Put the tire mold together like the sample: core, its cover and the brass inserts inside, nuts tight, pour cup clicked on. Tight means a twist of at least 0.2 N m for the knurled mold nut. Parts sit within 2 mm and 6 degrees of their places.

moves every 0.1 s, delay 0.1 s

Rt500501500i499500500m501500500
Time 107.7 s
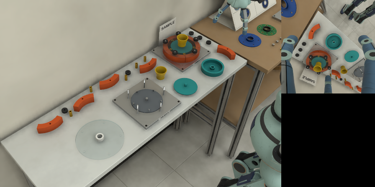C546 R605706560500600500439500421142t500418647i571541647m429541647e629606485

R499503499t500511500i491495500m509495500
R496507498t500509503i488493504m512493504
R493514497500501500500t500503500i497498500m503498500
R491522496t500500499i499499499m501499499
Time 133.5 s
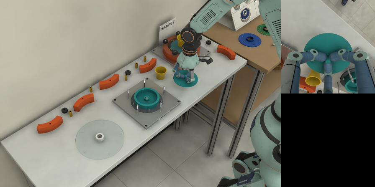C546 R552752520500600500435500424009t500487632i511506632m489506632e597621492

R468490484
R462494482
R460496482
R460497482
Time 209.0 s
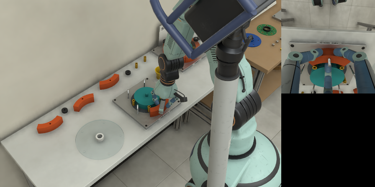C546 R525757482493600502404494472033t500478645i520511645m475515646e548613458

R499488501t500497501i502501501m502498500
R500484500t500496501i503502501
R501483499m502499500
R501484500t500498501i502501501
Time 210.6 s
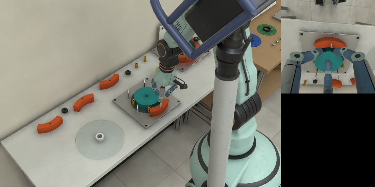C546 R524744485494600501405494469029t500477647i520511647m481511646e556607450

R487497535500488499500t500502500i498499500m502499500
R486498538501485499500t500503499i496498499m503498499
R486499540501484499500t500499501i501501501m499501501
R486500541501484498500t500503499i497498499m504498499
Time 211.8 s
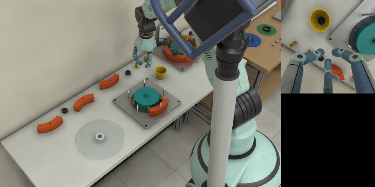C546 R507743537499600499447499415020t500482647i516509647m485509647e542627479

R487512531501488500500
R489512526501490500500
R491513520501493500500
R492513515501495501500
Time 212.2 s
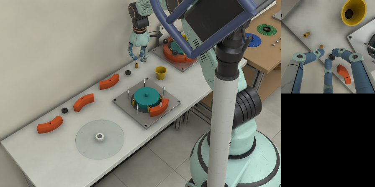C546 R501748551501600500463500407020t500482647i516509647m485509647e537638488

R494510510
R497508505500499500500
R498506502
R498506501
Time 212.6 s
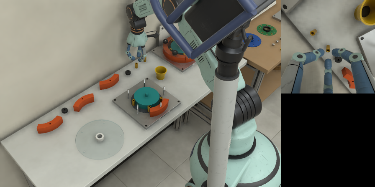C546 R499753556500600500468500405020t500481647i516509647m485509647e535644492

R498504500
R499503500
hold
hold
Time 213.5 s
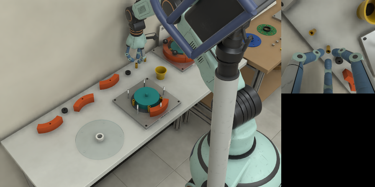C546 R498756556500600500468500405020t500482647i516509647m485509647e534645493

R499507499
R499507499
R499506499
R500506500
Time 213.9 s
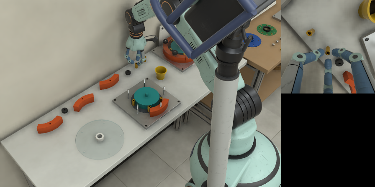C546 R498758555500600500468500405020t500481647i516509647m485509647e534646493

R500506501
R500506501
R499504500
R500502500
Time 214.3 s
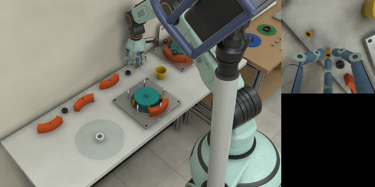C546 R498761555500600500468500405020t500481647i516509647m485509647e533648494

hold
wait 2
Rt500506500i495497500m505497500
R501500500
Rt500506500m505497500
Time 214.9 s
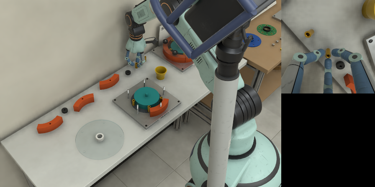C546 R498761555500600500468500405016t500484647i514508647m486508647e533648494

Rt500506500i495497500m505497500
Rt500501499i497498499m501499499
Rt500504498i495497497m505497497
Rt500507496i491495494m510494494
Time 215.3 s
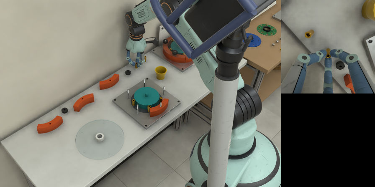C546 R498761555500600500468500405010t500487647i511507648m489506648e533648494

Rt500506497i494497496m507496496
Ri495497497
hold
hold
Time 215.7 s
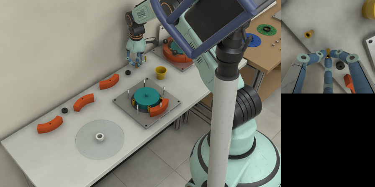C546 R498761555500600500468500405008t500488647i511507646m490506647e533648494

hold
R500499500
R500497499
R500494499
R501490499
R502486498
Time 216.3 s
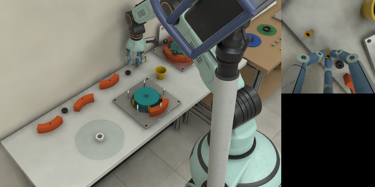C546 R498760555500600500468500405008t500488647i511507646m490506647e534647494

R504483496
R505480494
R506479490500501500500
R508479486
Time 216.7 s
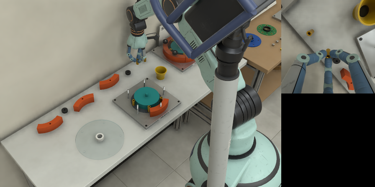C546 R499753554500600500468500405008t500488647i511507646m490506647e536642491

R510482480499502500500
R512486475499503500500
R514491468498504500500
R516495462498505501500
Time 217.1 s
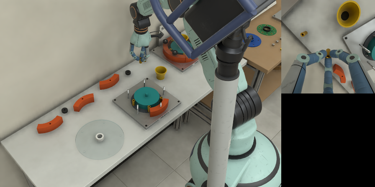C546 R503745545500600500465500406008t500488647i511507646m490506647e539632484

R517496460499505501500
R518496459499505500500t500506497i494495497m507495496
R517498461498505500500i493495496m508494495
R515500465498504500500t500507497
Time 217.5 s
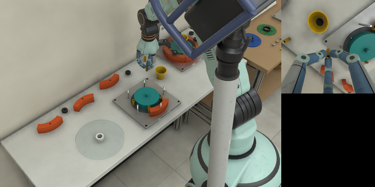C546 R511743528498600499458498409008t500488647i511506646m490506647e544622474

R512503471498503500500
R510505475498503500500
R507506483
R504507489499501500500
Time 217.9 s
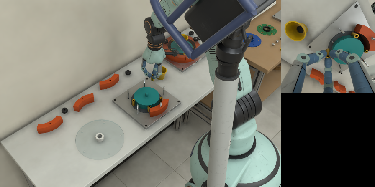C546 R516744515498600497453496412008t500488647i511506646m490506646e547617467

R502508495
R501509499
R500507500
R500504500
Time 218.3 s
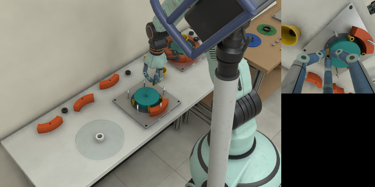C546 R517748512498600496453495412008t500488647i511506646m490506646e547617468

R500502500
hold
hold
R500501501
hold
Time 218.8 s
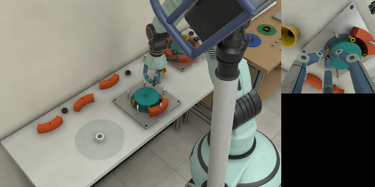C546 R517749512498600496453495412008t500488647i511506646m490506646e546618468

R499501500
R499502500
R499504500
R500505500
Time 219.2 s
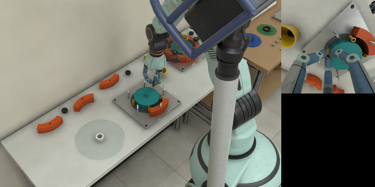C546 R517750512498600496453495412008t500488647i511506646m490506646e546618469

R500506500
R500506500t500508496m507493496
R500505500
R500503500
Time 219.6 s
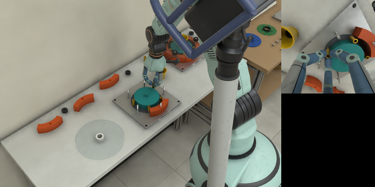C546 R517752512498600496453495412008t500488647i511506646m490506646e545619470

R500502500
R500502500
hold
hold
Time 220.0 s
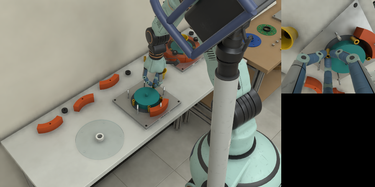C546 R517753512498600496453495412008t500488647i510506646m489506647e545620471

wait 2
R500501500
hold
R500501500
R500502500
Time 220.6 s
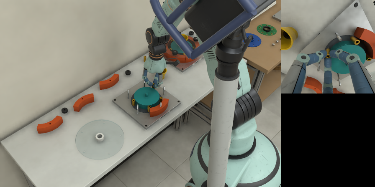C546 R517754512498600496453495412008t500488647i510506646m489506647e544620471

R500503500
hold
R500502500
R500502500i494495497m508494495
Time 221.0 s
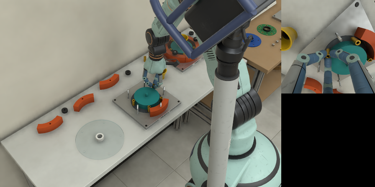C546 R517755512498600496453495412008t500488647i510506646m489506647e544621472

R500503500
hold
R500501500
hold
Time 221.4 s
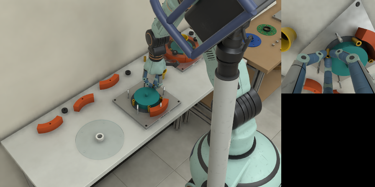C546 R517756512498600496453495412008t500488647i511506646m490506647e544621472

hold
Rt500504498i497498498m504497498
Rt500501500i499500500m501500500
Rt500498500i502501500m498501500
R500499499t500496500i503502500m497502500
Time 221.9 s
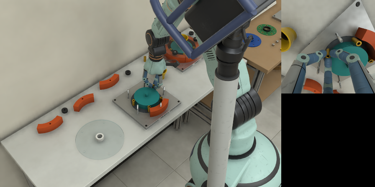C546 R517756512498600496453495412009t500487647i511506647m489506647e544621472

hold
R500500500
hold
hold
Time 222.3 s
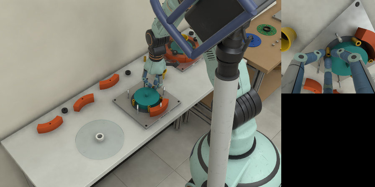C546 R517756512498600496453495412016t500484647i514508646m487507647e544621472

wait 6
R500499500t500498500i502501500m497502500
R500497499
R500492499
R500488500500501500500
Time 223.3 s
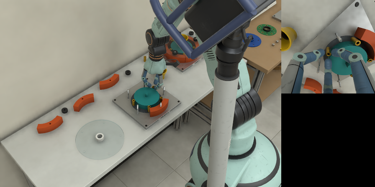C546 R517755512498600496453495412020t500482647i515509647m484509647e544621472

R500485503500502500500
R499484505500503500500
R499484507500506500500
R498485510500509500500
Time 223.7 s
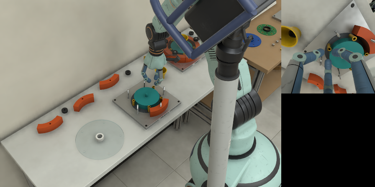C546 R517748513497600496449495414021t500482647i516509647m484509647e546618469

R499489512500511499500
R499493515500514499500
R498497516501516500500
R498499516501517500500
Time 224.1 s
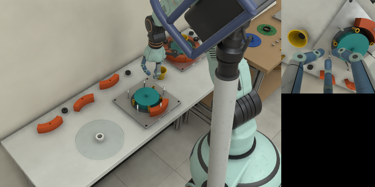C546 R516744519498600497434496425021t500482647i516509647m484509647e548617469

R498499516500518500500
R498499516500519500500
R498500516501519500500
R498500516501518500500
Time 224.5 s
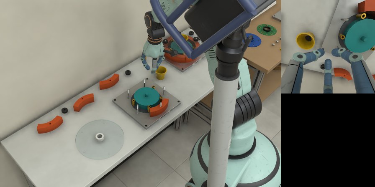C546 R516743526497600498416496446021t500482647i516509647m484509647e547620472

R498500516500518500500
R497499516500518500500
R497498517501518500500
R497498517501518500500
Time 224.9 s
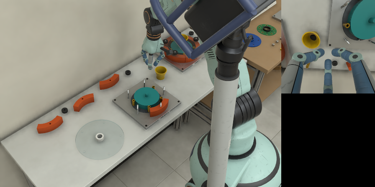C546 R515743532497600499405497468021t500482647i516509647m484509647e546622475

R497498516500518500500
R496498516500518500500
R497499517501519500500
R498500517501518500500
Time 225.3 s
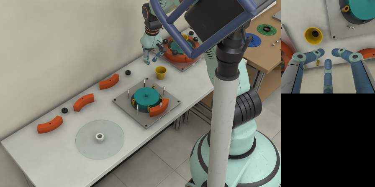C546 R513742540497600500400497498021t500482647i516509647m484509647e545625479

R498501517501518500500
R498502518500518500500
R498503519500518500500
R498504520500518500500
